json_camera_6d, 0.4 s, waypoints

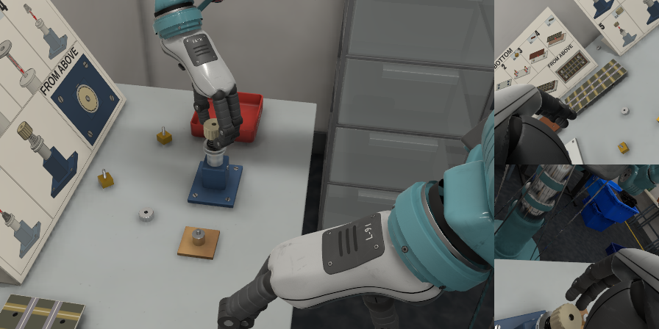R -47 -53 805, -1 75 66, 53 57 -63, 39, tips 16 20 124, 24 74 126, 6 74 125. L 51 130 435, -1 75 66, 100 5 -4, 96, tips 15 12 123, 21 -106 124, 4 -106 125. Base. Camera 614, 1 -75 -66
{"right": {"position": [-0.047, -0.053, 0.805], "rotation": [0.847, -0.343, 0.406, 0.531, 0.567, -0.630], "gripper": 0.039, "thumb": [0.016, 0.020, 0.124], "index": [0.024, 0.074, 0.126], "middle": [0.006, 0.074, 0.125]}, "left": {"position": [0.051, 0.130, 0.435], "rotation": [0.066, -0.663, 0.746, 0.998, 0.051, -0.042], "gripper": 0.096, "thumb": [0.015, 0.012, 0.123], "index": [0.021, -0.106, 0.124], "middle": [0.004, -0.106, 0.125]}, "base": [0.000, 0.000, 0.000]}

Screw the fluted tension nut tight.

{"right": {"position": [-0.047, -0.054, 0.806], "rotation": [0.848, -0.347, 0.401, 0.530, 0.572, -0.626], "gripper": 0.032, "thumb": [0.016, 0.024, 0.124], "index": [0.024, 0.068, 0.125], "middle": [0.006, 0.070, 0.125]}, "left": {"position": [0.052, 0.130, 0.436], "rotation": [0.066, -0.663, 0.746, 0.998, 0.052, -0.042], "gripper": 0.096, "thumb": [0.015, 0.012, 0.123], "index": [0.021, -0.106, 0.124], "middle": [0.004, -0.106, 0.125]}, "base": [0.000, 0.000, 0.000]}
